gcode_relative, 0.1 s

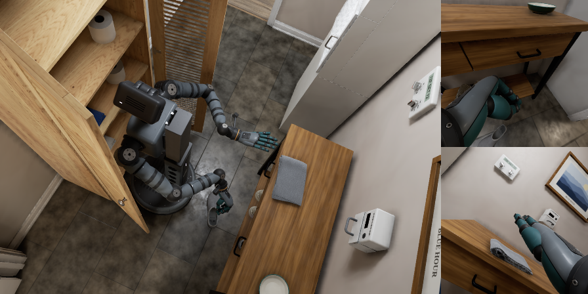R -479 -201 898, -76 -5 -64, -64 -4 77, 30, tips 56 104 74, 27 143 96, 4 153 102, -17 144 98, -40 123 85. L -418 158 701, 12 60 -79, 99 -4 13, 0, tips 13 -40 124, 22 -49 125, 5 -50 125, -13 -51 122, -27 -53 109. Camera -346 549 2402, 4 -39 -92, -91 -39 13

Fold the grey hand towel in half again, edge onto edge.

T1 G91 G1 X0.0 Y0.0 Z0.0 A0.0 B0.0 C0.0 S29.7
T2 G91 G1 X21.7 Y7.7 Z-22.1 A-0.1 B-3.4 C-2.7 S0.0
